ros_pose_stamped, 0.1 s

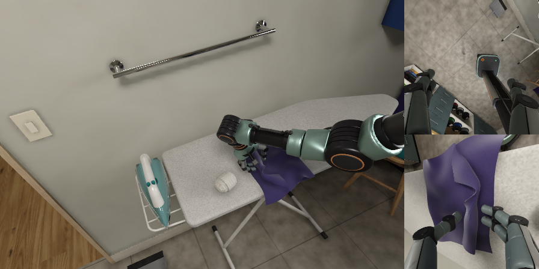R 466 -432 925, -31 -31 -90, 64 63 -44, 35, tips 0 -27 145, 12 26 147, -12 25 147. L 314 326 1340, 0 0 -100, 0 -100 0, 126, tips 0 75 145, 12 -74 147, -12 -74 147. Camera 352 158 1635, 36 -64 -68, -92 -39 -11
right_pose: {position: {x: 0.4658, y: -0.4321, z: 0.9247}, orientation: {x: -0.376, y: -0.899, z: 0.208, w: 0.087}}
right_gripper: {position: 0.0348}
right_thumb: {thumb_x: 0.0000, thumb_y: -0.0265, thumb_z: 0.1453}
right_index: {index_x: 0.0115, index_y: 0.0255, index_z: 0.1467}
right_middle: {middle_x: -0.0115, middle_y: 0.0253, middle_z: 0.1466}
left_pose: {position: {x: 0.3145, y: 0.3260, z: 1.3401}, orientation: {x: -1.000, y: 0.000, z: 0.001, w: 0.000}}
left_gripper: {position: 0.1261}
left_thumb: {thumb_x: 0.0000, thumb_y: 0.0751, thumb_z: 0.1454}
left_index: {index_x: 0.0115, index_y: -0.0741, index_z: 0.1465}
left_middle: {middle_x: -0.0115, middle_y: -0.0741, middle_z: 0.1465}

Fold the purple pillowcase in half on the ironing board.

right_pose: {position: {x: 0.4682, y: -0.4290, z: 0.9399}, orientation: {x: -0.376, y: -0.899, z: 0.209, w: 0.087}}
right_gripper: {position: 0.0349}
right_thumb: {thumb_x: 0.0000, thumb_y: -0.0265, thumb_z: 0.1454}
right_index: {index_x: 0.0115, index_y: 0.0253, index_z: 0.1469}
right_middle: {middle_x: -0.0115, middle_y: 0.0253, middle_z: 0.1467}
left_pose: {position: {x: 0.3146, y: 0.3258, z: 1.3401}, orientation: {x: -1.000, y: 0.000, z: 0.000, w: 0.000}}
